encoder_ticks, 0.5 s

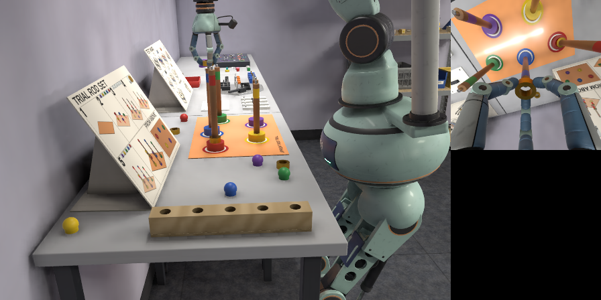R joints 31 17 100 5 57 -74, 406 -241 249, 0 1 -100, 76 65 0, 29, tips 0 -22 145, 20 11 145, -20 11 145. Torso joints 285. Base. Camera 347 1066 433, 1 -94 -35, -100 0 -4
2400,2239,3185,2103,2699,1208,29,0,-22,145,20,11,145,-20,11,145,285,0,0,2048

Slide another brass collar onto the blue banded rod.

2399,2252,3198,2104,2674,1207,14,0,-12,141,6,3,139,-5,3,138,285,0,0,2048
